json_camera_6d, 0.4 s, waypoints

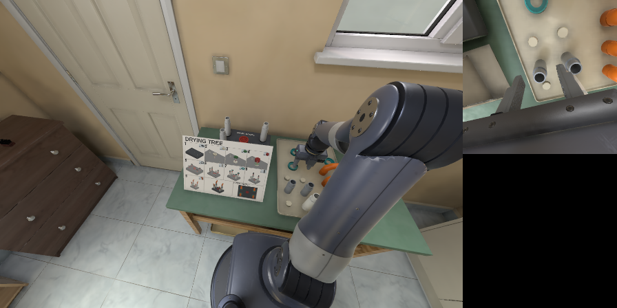R 322 54 707, 1 58 82, 99 13 -10, 52. Base. Head 10 51. Camera 769, 0 -63 -77
{"arm": {"position": [0.322, 0.054, 0.707], "rotation": [0.168, -0.806, 0.568, 0.986, 0.134, -0.101], "gripper": 0.052}, "base": [0.000, 0.000, 0.000], "head": [0.169, 0.882]}

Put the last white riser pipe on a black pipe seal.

{"arm": {"position": [0.373, 0.172, 0.657], "rotation": [0.167, -0.763, 0.625, 0.986, 0.130, -0.105], "gripper": 0.052}, "base": [0.000, 0.000, 0.000], "head": [0.168, 0.882]}
